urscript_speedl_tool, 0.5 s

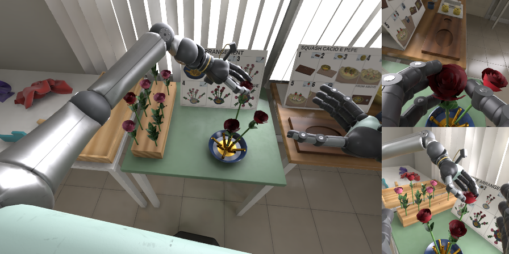R 288 332 286, -73 7 68, 67 -14 73, 126, tips 0 -75 145, 23 74 147, 0 74 147, -23 74 147. L 184 419 494, 86 50 -7, -1 -12 -99, 42, tips 0 32 145, 23 -13 147, 0 -28 146, -23 -11 146. Base. Camera 739, 0 80 60, 100 0 0

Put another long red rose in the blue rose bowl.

speedl(in_tool([0.000, 0.000, 0.000, 0.00, 0.00, 0.00]), a=5) # right
rq_move(0) # right
set_thumb([0.000, 0.000, 0.000]) # right
set_index([0.000, 0.000, 0.000]) # right
set_middle([0.000, 0.000, 0.000]) # right
set_ring([0.000, 0.000, 0.000]) # right
speedl(in_tool([-0.023, 0.002, 0.011, 0.00, 0.00, 0.00]), a=5) # left
rq_move(200) # left
set_thumb([0.000, 0.000, 0.000]) # left
set_index([0.000, 0.000, 0.000]) # left
set_middle([0.000, 0.000, 0.000]) # left
set_ring([0.000, 0.000, 0.000]) # left
set_base([0.000, 0.000, 0.000])
